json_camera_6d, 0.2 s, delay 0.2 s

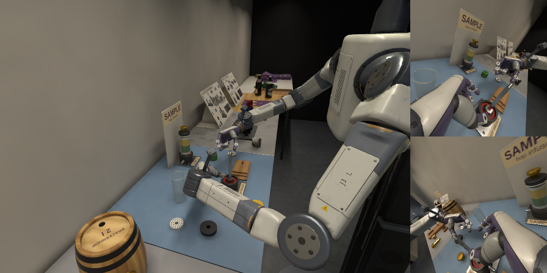R 99 51 932, 1 73 -69, -100 3 2, 28, tips 15 17 125, 15 77 125, 6 44 74, -10 40 66, -22 39 59. L 52 141 840, 70 24 68, 61 31 -73, 29, tips 15 -17 124, 15 -77 126, 7 -44 74, -10 -40 66, -21 -39 60. Base. Camera 608, -4 -91 -42
{"right": {"position": [0.099, 0.051, 0.932], "rotation": [-0.038, -0.688, -0.725, -0.999, 0.030, 0.023], "gripper": 0.028, "thumb": [0.015, 0.017, 0.125], "index": [0.015, 0.077, 0.125], "middle": [0.006, 0.044, 0.074], "ring": [-0.010, 0.040, 0.066], "little": [-0.022, 0.039, 0.059]}, "left": {"position": [0.052, 0.141, 0.840], "rotation": [0.382, -0.922, -0.068, 0.607, 0.306, -0.734], "gripper": 0.029, "thumb": [0.015, -0.017, 0.124], "index": [0.015, -0.077, 0.126], "middle": [0.007, -0.044, 0.074], "ring": [-0.010, -0.040, 0.066], "little": [-0.021, -0.039, 0.060]}, "base": [0.000, 0.000, 0.000]}

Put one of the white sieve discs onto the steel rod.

{"right": {"position": [0.090, 0.034, 0.981], "rotation": [-0.053, -0.588, -0.807, -0.998, 0.017, 0.053], "gripper": 0.034, "thumb": [0.015, 0.013, 0.125], "index": [0.015, 0.081, 0.125], "middle": [0.006, 0.044, 0.075], "ring": [-0.010, 0.041, 0.065], "little": [-0.022, 0.039, 0.059]}, "left": {"position": [0.030, 0.160, 0.799], "rotation": [0.360, -0.930, 0.068, 0.748, 0.244, -0.617], "gripper": 0.035, "thumb": [0.015, -0.013, 0.124], "index": [0.015, -0.080, 0.126], "middle": [0.007, -0.044, 0.074], "ring": [-0.010, -0.040, 0.066], "little": [-0.021, -0.039, 0.059]}, "base": [0.000, 0.000, 0.001]}
